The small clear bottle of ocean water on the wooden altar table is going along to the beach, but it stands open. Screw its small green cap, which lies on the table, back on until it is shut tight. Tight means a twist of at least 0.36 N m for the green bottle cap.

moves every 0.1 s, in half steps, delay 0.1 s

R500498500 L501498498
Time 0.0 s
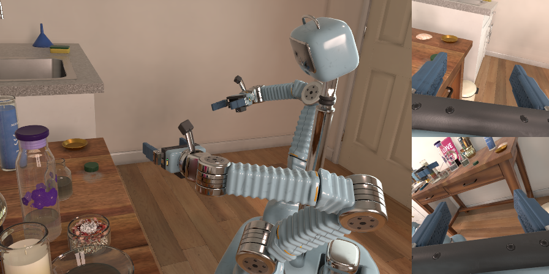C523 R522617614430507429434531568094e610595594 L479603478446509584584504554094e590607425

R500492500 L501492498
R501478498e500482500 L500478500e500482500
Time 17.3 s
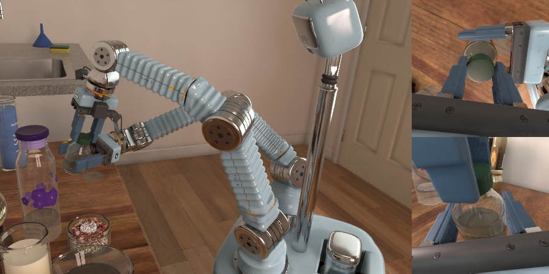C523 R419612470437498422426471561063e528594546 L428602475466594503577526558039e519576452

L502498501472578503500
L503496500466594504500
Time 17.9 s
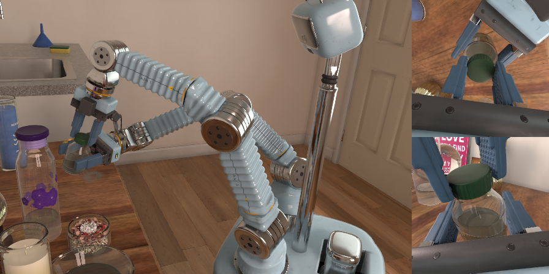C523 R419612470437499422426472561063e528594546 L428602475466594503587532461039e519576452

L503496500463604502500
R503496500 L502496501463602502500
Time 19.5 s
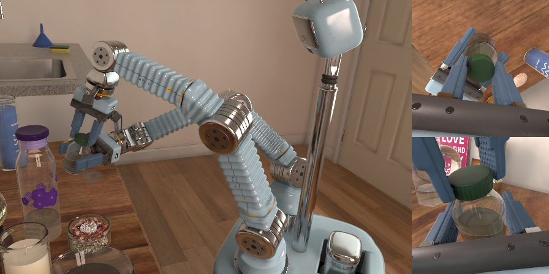C523 R419612470437497422426472561063e528594546 L428602475466594502410467528039e518577450

L503494502468594503500
L505496504469586504500
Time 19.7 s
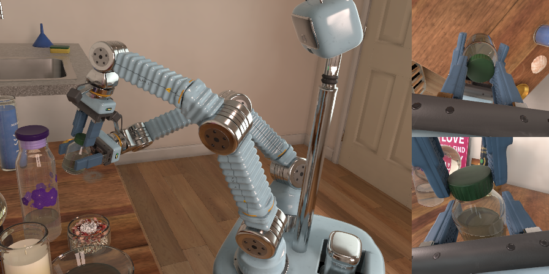C523 R419612470437497423426472561063e528594546 L428602475466594503426472561039e518577450

L504496501473574502500
L504496501476566501500
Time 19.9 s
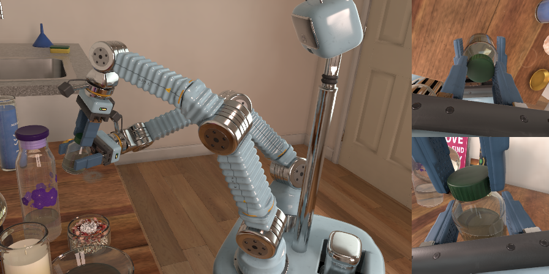C523 R419612470436497423427472562062e529594546 L428602475466594503448479583039e518577450

L504494501479556501500
L504494501483546502500
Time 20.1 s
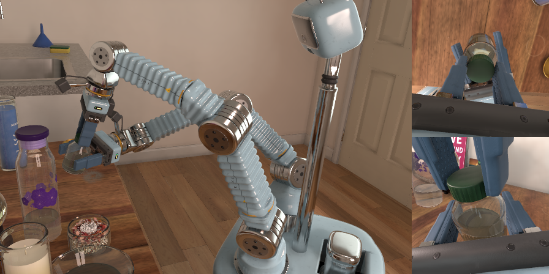C523 R419612470435497424427472563062e529594545 L428602475466594503472487595040e518577449

L503494502489528501500
hold
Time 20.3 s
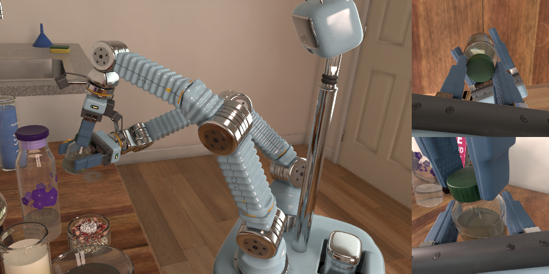C523 R419612470436497423427472562062e529594545 L428602475466594503486492599040e518577449

L504496501
hold
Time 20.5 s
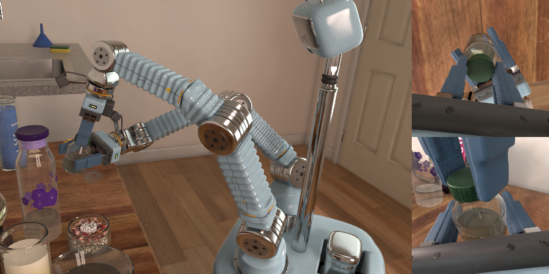C523 R419612470436497423427472562062e529594545 L428602476466594503487493599039e518577449

hold
L503496500494514501500
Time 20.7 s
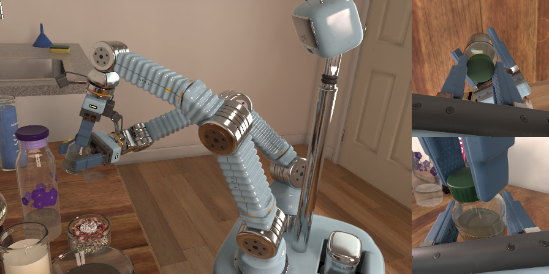C523 R419612470436497423427472562062e529594545 L428602475466594503487493599039e518577449

L503494500492524501500
L503494500492526501500
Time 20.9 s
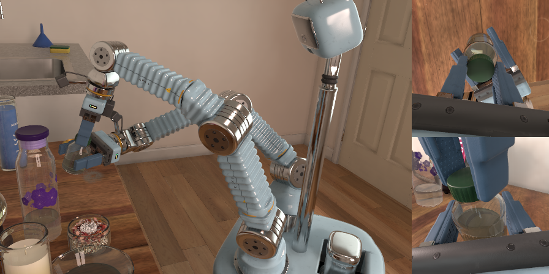C523 R419612470436497423427472562062e529594545 L428602475466594503492494600039e518577449

L504496501492522501500
L504496501494516501500
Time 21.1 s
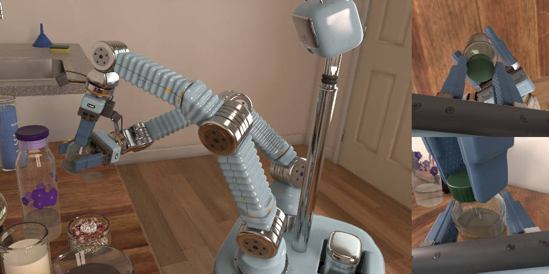C523 R419612470435497424427471562062e529594545 L428602475466594503498496600039e518577449

hold
hold
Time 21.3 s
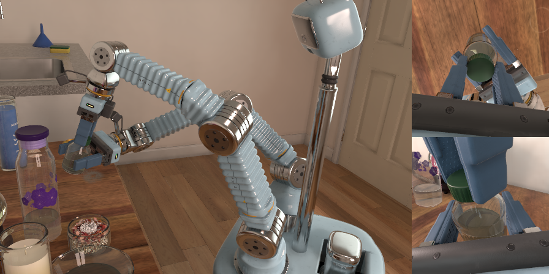C523 R419612470435497424427472563062e529594545 L428602475466594503502497600039e518577449

hold
L504496501497506500523
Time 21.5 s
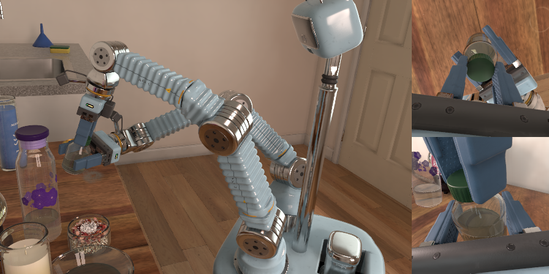C523 R419612470435497424428472563062e529594545 L428602475466594503502497600039e518577449

hold
hold
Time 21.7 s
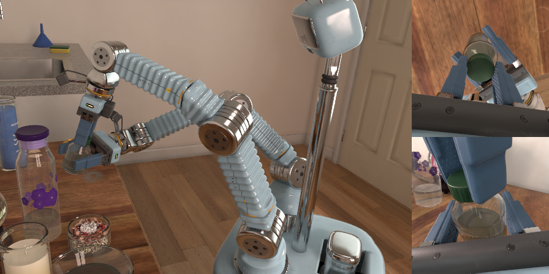C523 R419612470436498423427472562062e528594546 L428602475466594503503498600048e518577449

L502496501
hold
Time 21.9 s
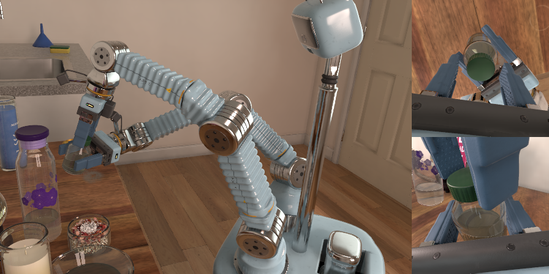C523 R419612470437498422426472561062e528594546 L428602475466594503504498600062e518577449

hold
L511486499500500500532
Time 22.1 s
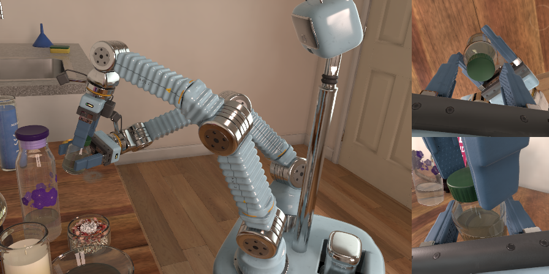C523 R419612470437498422426471561062e528594546 L428602475466594503505499600062e518577449

L526464493
L550450478503492500500
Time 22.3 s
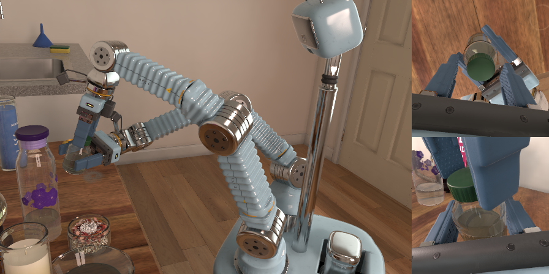C523 R419612470437498422426472561062e528594546 L429600475466594503505498600077e519577449

L576452461507478501500
R499498492499498494500 L598462447513462500500
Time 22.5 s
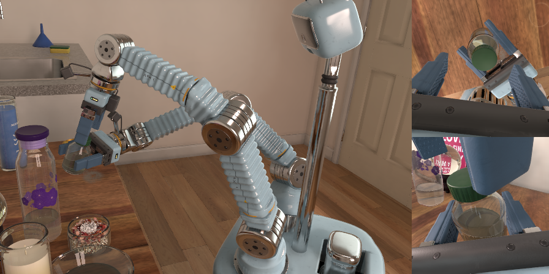C523 R419612470437498422426472561062e528594546 L433596473466594503503498600094e521576448

R494504475499496482500 L607474439517452498500
R487512462499496472500 L605488437520448498500
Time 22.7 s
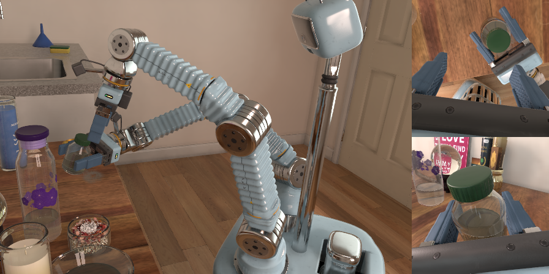C523 R419612469437499422425473560062e528595545 L442593468465594503491494599094e530575443

R483520451499496466500 L603498436520446498500
R481526450499498466500 L590500444518450496500
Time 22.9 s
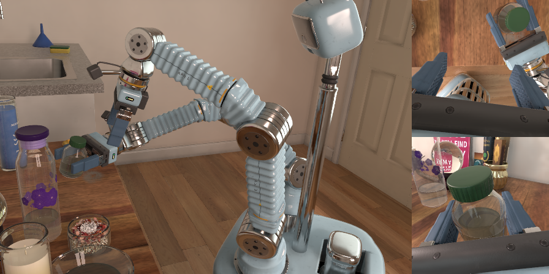C523 R418614465439505421422480559062e526597543 L453592461465594503472487595094e541575439

R480534451497498468500 L567502456515454497500
R486534463497500478500 L540502475511468499500
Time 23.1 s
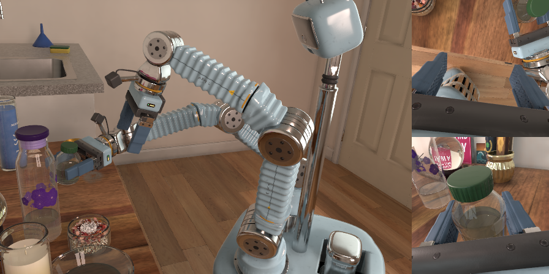C523 R415617460441512420419491558062e523602538 L463592455465594503455481587094e551576435

R492532478499500489500 L520498490506484499500
R499518492 L508496499501496498500
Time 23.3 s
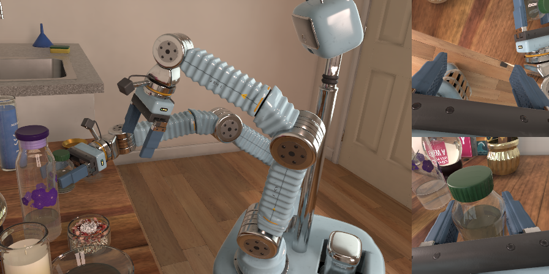C523 R413621455443517420418499558062e521607534 L467593452465594503445477580094e555576434

R501506498
hold
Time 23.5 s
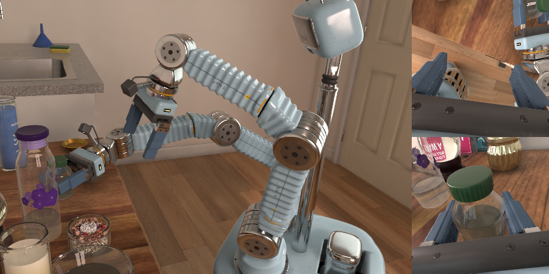C523 R413624454443517420419500558062e520609533 L468592451465594503443477579094e556576434

hold
R503496500500500500532
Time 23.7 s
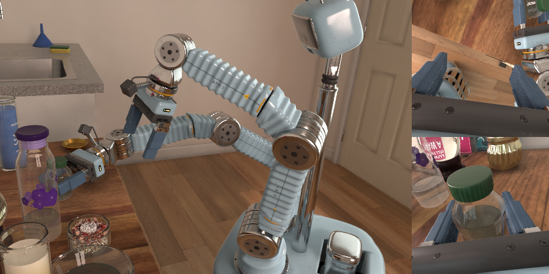C523 R413624454443517420419500558062e520609533 L468592451466594503443477579094e556576434

L502496501
hold
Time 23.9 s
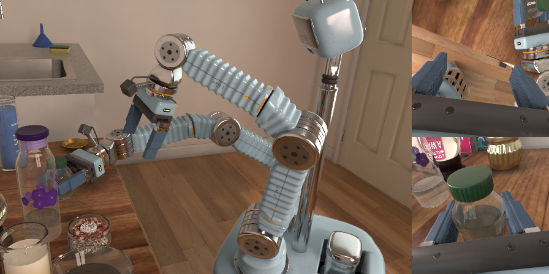C523 R413624454443517420419500558064e520609533 L468592451466594503443477579094e556576434

R503498502
hold
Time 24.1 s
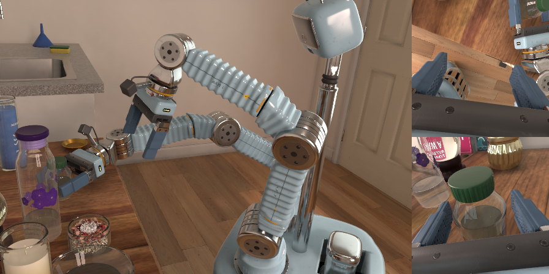C523 R413624454443517420419500558093e520609533 L468592451466594503443477579094e556576434

hold
R508496509501500498500
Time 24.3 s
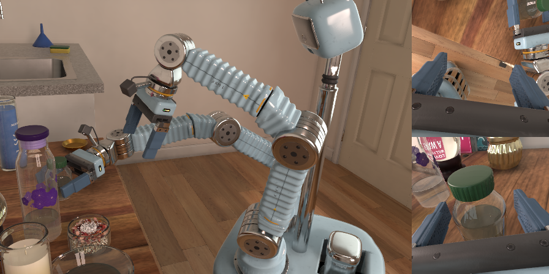C523 R413624454443517420419500558094e520609533 L467592451466594503443477579094e555576434

R520494526505500497500
R537488544511500493500e536444518
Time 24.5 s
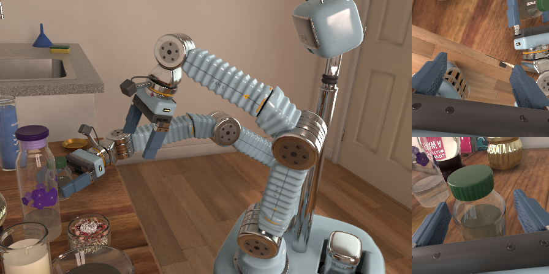C523 R413624455443518420419500558094e520608533 L467592451466594503443477579094e555576434

R554480560515500491500e554426525
R567472570517500488500
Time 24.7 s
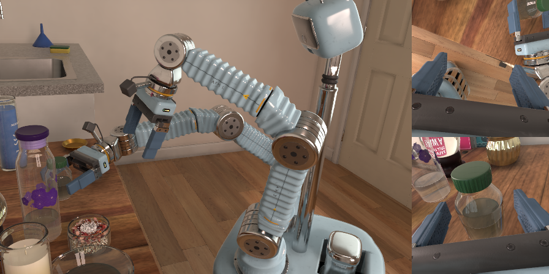C523 R416623459443522421419500558094e524603536 L467592451466594503443477579094e556576434

R573466570518500486500
R575460564520500485500
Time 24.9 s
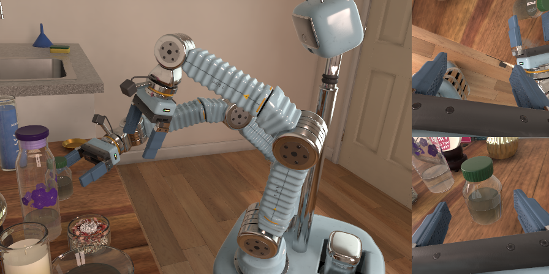C523 R425620468444530422419500558094e534591541 L468592451466594503443477579094e556576434

R577454558520498485500
R567454547517500488500
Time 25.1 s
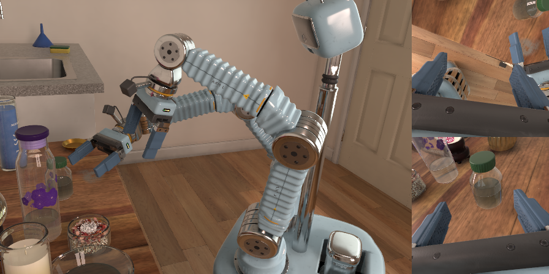C523 R432616474446537425419500558094e542584543 L468592451466594503443477579094e556576434

R554462535515500491500
R535474520511500493500
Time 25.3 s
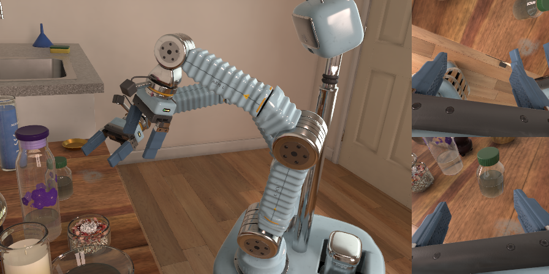C523 R438613477447542426419500558094e545582544 L468592451466594503443477579094e556576434

hold
hold
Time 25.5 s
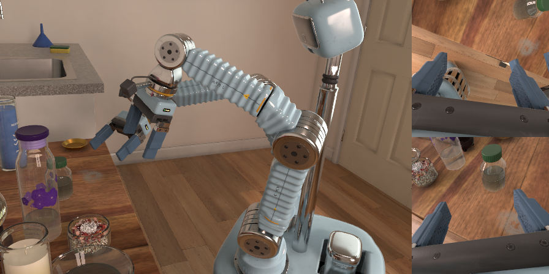C523 R441610480448546428419500558094e549580544 L468592451466594503443477579094e555576434

hold
hold
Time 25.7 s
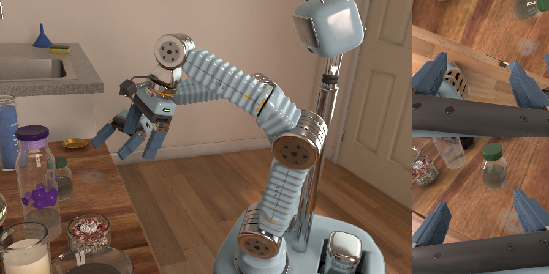C523 R442610480449547428419500558094e549580544 L467592451466594503443477579094e555576434

hold
hold
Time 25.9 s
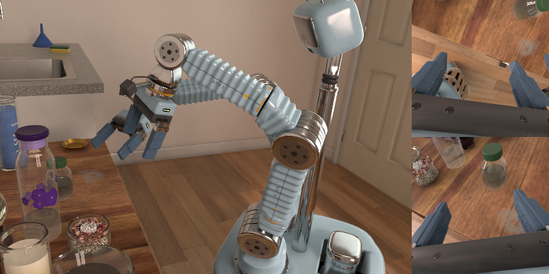C523 R442610480449547428419500558094e549580544 L467592451466594503443477579094e555576434

R503496502
hold
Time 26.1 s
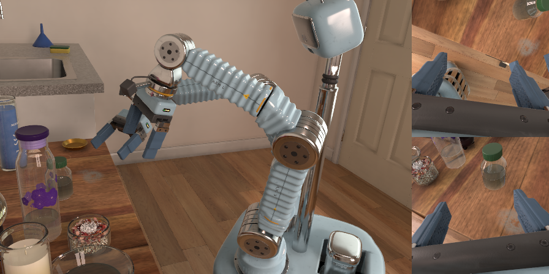C523 R442610480449547428419500558094e549580544 L467592451466594503443477579094e556576434

hold
hold
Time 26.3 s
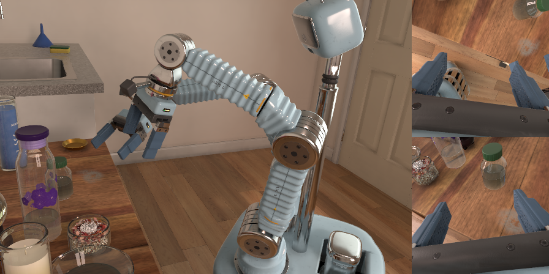C523 R442610480449547428419500558094e549580544 L468592451466594503443477579094e556576434

hold
hold
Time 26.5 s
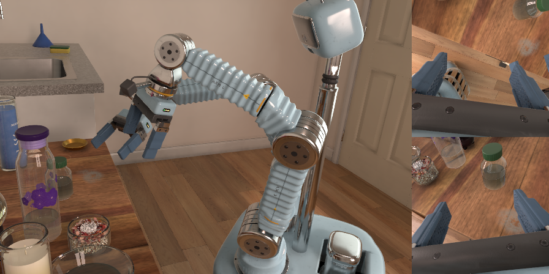C523 R442610480449547428419500558094e549580544 L468592451466594503443477579094e556576434

done
